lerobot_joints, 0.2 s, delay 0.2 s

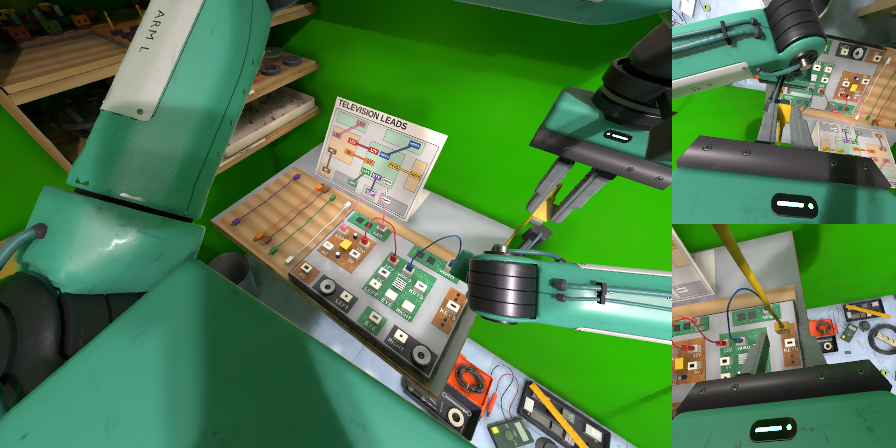R joints 91 25 -106 131 44 -95 -65, 495 -64 242, 64 -7 -77, -10 -99 0, 40. L joints 123 11 -95 100 122 -87 80, 450 -59 472, 0 0 -100, 11 99 0, 17. Torso joints 761. Base. Head 32 50. Camera 122 40 707, 54 34 -77, 53 -85 0
{"right_j1.pos": 91.4, "right_j2.pos": 25.0, "right_j3.pos": -105.6, "right_j4.pos": 130.7, "right_j5.pos": 44.5, "right_j6.pos": -94.5, "right_j7.pos": -65.1, "right_grip.pos": 37, "left_j1.pos": 122.8, "left_j2.pos": 11.5, "left_j3.pos": -94.9, "left_j4.pos": 100.3, "left_j5.pos": 121.7, "left_j6.pos": -86.6, "left_j7.pos": 80.1, "left_grip.pos": 15, "t1.pos": 760.7, "forward.pos": 0.0, "left.pos": 0.0, "turn_left.pos": 0.0, "pan.pos": 32.1, "tilt.pos": 49.8}

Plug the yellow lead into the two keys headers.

{"right_j1.pos": 91.5, "right_j2.pos": 25.6, "right_j3.pos": -105.7, "right_j4.pos": 130.0, "right_j5.pos": 43.9, "right_j6.pos": -93.5, "right_j7.pos": -65.9, "right_grip.pos": 37, "left_j1.pos": 122.9, "left_j2.pos": 11.5, "left_j3.pos": -94.9, "left_j4.pos": 100.3, "left_j5.pos": 121.7, "left_j6.pos": -86.6, "left_j7.pos": 80.1, "left_grip.pos": 0, "t1.pos": 760.7, "forward.pos": 0.0, "left.pos": 0.0, "turn_left.pos": 0.0, "pan.pos": 32.1, "tilt.pos": 49.7}
